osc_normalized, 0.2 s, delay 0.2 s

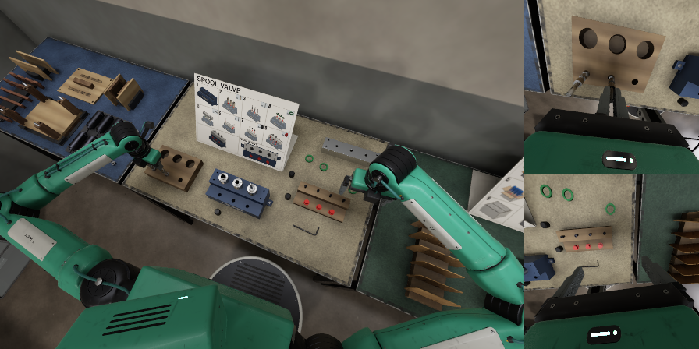R 504 -281 233, 0 0 -100, 0 -100 0, 110. L 446 445 125, 0 0 -100, -10 -100 0, 7. Base. Camera 209 -113 942, 36 18 -92, 31 -95 -7

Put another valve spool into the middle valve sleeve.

[0.000, 0.000, 0.000, 0.000, 0.000, 0.000, -1.00, -0.007, 0.002, 0.090, 0.000, 0.000, 0.000, 0.99, 0.000, 0.000, 0.000]
